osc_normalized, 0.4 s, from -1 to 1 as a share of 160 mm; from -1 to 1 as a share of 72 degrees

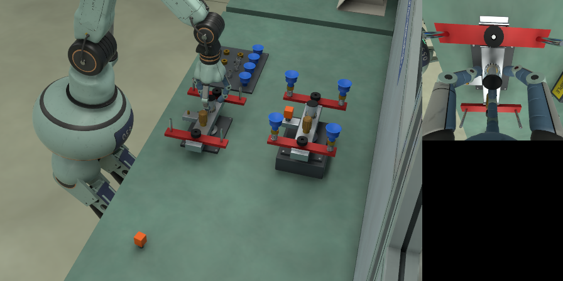R 347 0 105, 0 0 -100, 88 -47 0, 44, tips 0 -30 147, 26 15 147, -26 15 146. Base. Camera 791 -1382 1230, -23 71 -66, 95 30 -1

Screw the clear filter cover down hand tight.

[0.000, 0.000, 0.000, 0.000, -0.002, 0.681, 0.38, 0.000, 0.000, 0.000, 0.000, 0.000, 0.000, 0.000, 0.000, 0.000, 0.000, 0.000, 0.000]
